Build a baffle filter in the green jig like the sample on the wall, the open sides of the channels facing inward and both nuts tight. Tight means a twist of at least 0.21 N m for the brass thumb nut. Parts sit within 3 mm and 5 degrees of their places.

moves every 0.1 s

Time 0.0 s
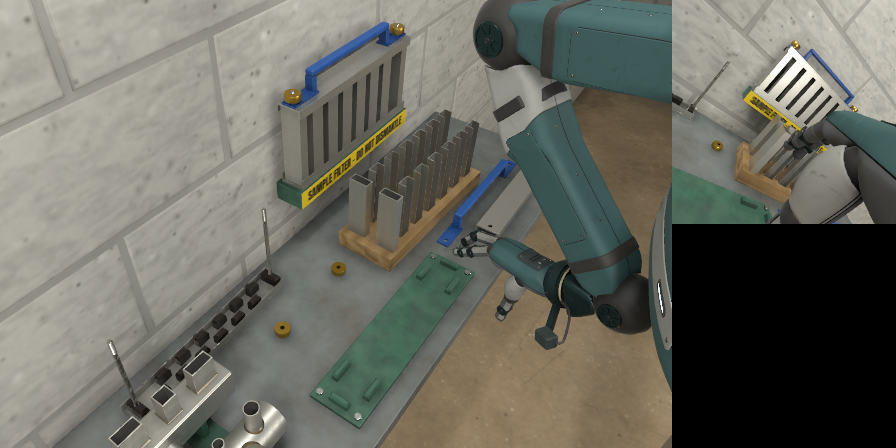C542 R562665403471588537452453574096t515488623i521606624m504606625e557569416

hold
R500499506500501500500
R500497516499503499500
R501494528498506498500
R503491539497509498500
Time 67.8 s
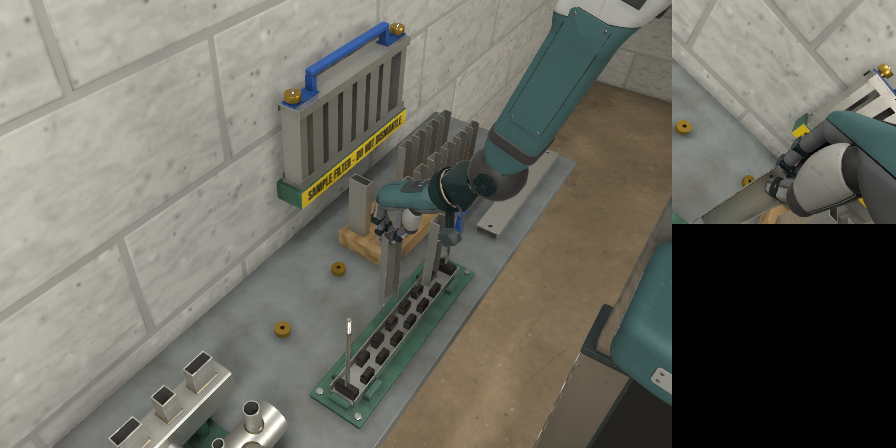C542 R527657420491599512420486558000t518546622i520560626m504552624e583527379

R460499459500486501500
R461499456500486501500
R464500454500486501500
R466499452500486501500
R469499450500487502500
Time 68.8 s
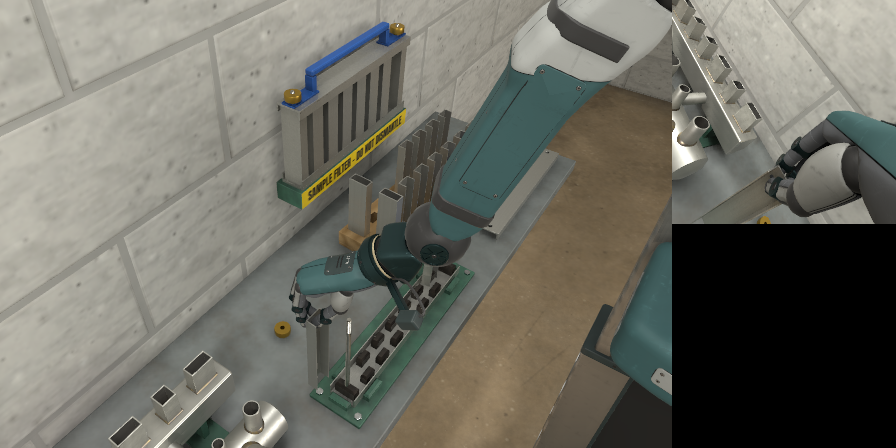C542 R497657377485599507403484518000t518546622i520560626m504552624e570530363

hold
hold
hold
hold
hold
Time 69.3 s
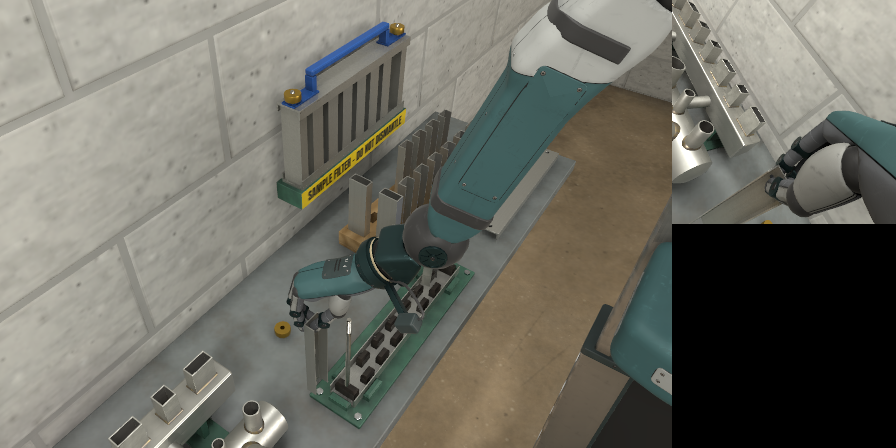C542 R497657376485599507403484518000t518546622i520560626m504552624e570530362

B494500500
B482500500
B469500500
B458500500
B448500500
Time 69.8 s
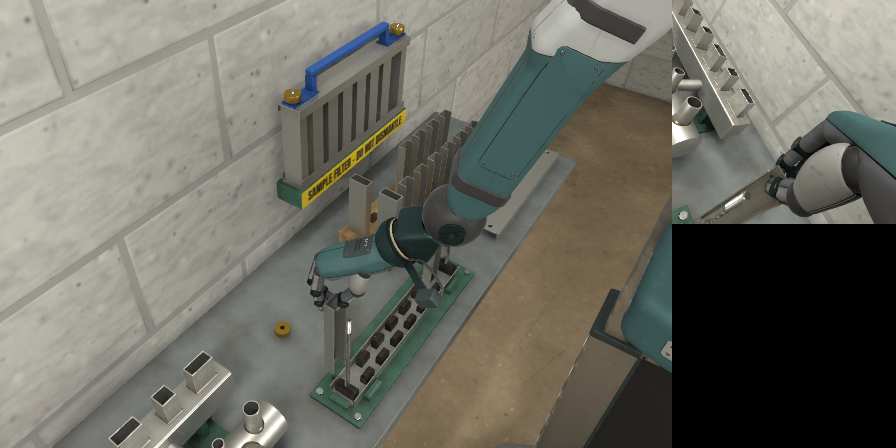C542 R505657387485599507403484518000t518546622i520560626m504552624e577530371

B440500500
B435500501
B433500501
B434500501
B437500500
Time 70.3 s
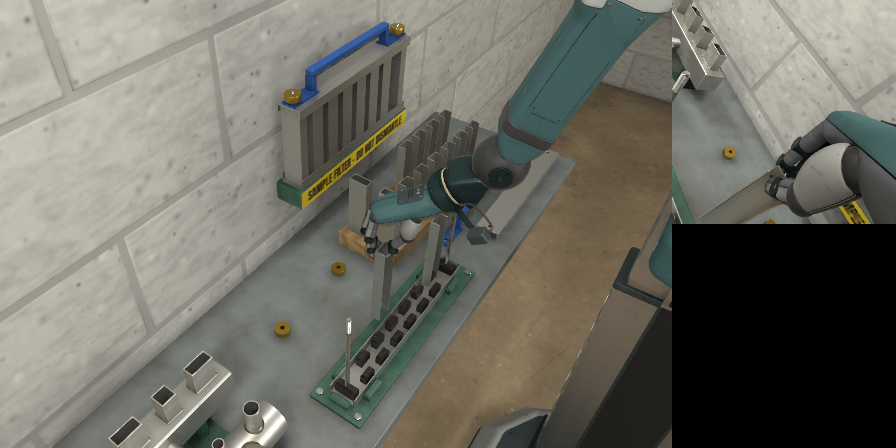C542 R525657414485599507403484517000t518546622i520560626m504552624e596530398

B443500500
B450500500
B460500500
B473500500
B486500500
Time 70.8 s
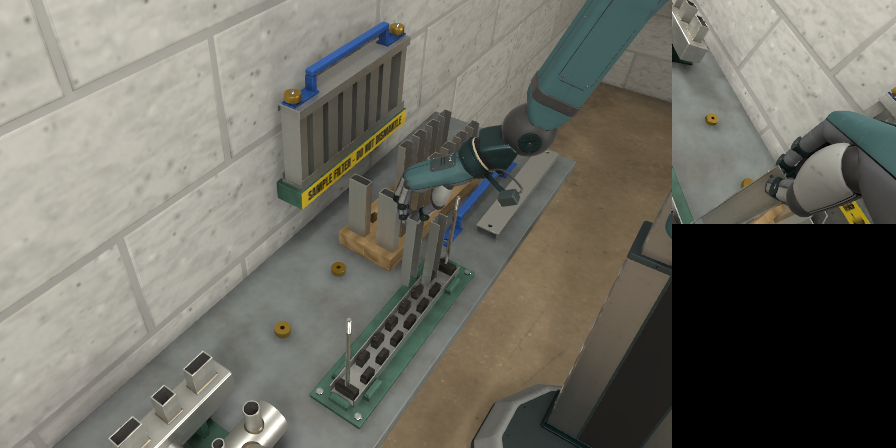C542 R538657431485599507403484517000t518546622i520560626m504552624e610530417

hold
hold
hold
hold
hold
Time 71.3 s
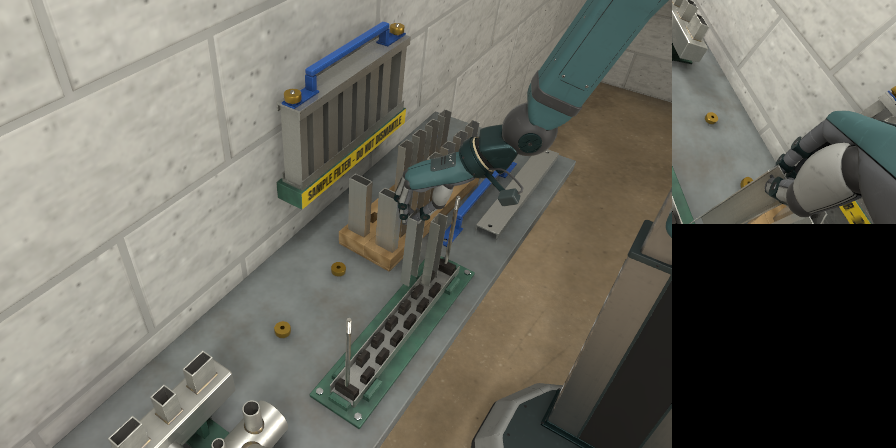C542 R538657431485599507403484517000t518546622i520560626m504552624e611530418

hold
R501500500
R505502499
R509504499
R512505498501499501500
